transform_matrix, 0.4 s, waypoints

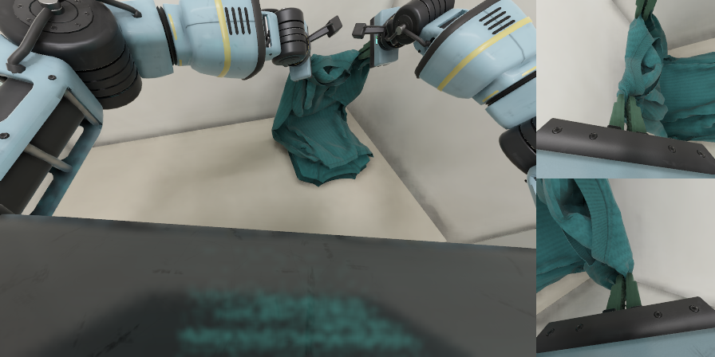R 775 -246 1115, 77 8 -63, 61 22 76, 4. L 711 -69 1115, 78 -31 -54, -61 -21 -76, 6. Base. Camera 140 4 1375, 53 4 -85, 7 -100 0
right matrix: -0.204 0.607 0.768 0.775 0.972 0.219 0.084 -0.246 -0.117 0.764 -0.635 1.115; gripper: 0.004
left matrix: -0.120 -0.610 0.784 0.711 -0.926 -0.215 -0.309 -0.069 0.357 -0.763 -0.539 1.115; gripper: 0.006
base: 0.000 0.000 0.000

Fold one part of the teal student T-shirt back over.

right matrix: -0.214 0.575 0.790 0.768 0.971 0.211 0.109 -0.240 -0.104 0.790 -0.604 1.184; gripper: 0.000
left matrix: -0.169 -0.577 0.799 0.709 -0.915 -0.209 -0.344 -0.078 0.365 -0.790 -0.493 1.184
